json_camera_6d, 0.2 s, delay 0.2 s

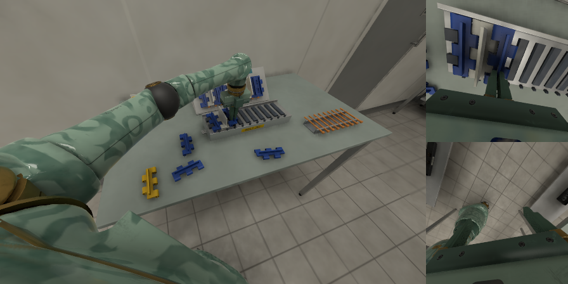R 544 161 177, 0 66 75, 90 33 -29, 110. L 89 -114 638, 1 66 75, 95 -24 20, 4. Base. Head 26 49. Camera 1339, 0 -66 -75
{"right": {"position": [0.544, 0.161, 0.177], "rotation": [0.437, -0.678, 0.591, 0.899, 0.329, -0.288], "gripper": 0.110}, "left": {"position": [0.089, -0.114, 0.638], "rotation": [-0.314, -0.707, 0.634, 0.949, -0.243, 0.200], "gripper": 0.004}, "base": [0.000, 0.000, 0.000], "head": [0.451, 0.848]}

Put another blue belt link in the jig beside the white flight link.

{"right": {"position": [0.544, 0.161, 0.177], "rotation": [0.437, -0.679, 0.590, 0.899, 0.329, -0.288], "gripper": 0.110}, "left": {"position": [0.089, -0.112, 0.641], "rotation": [-0.314, -0.708, 0.633, 0.949, -0.243, 0.199], "gripper": 0.000}, "base": [0.000, 0.000, 0.000], "head": [0.451, 0.848]}
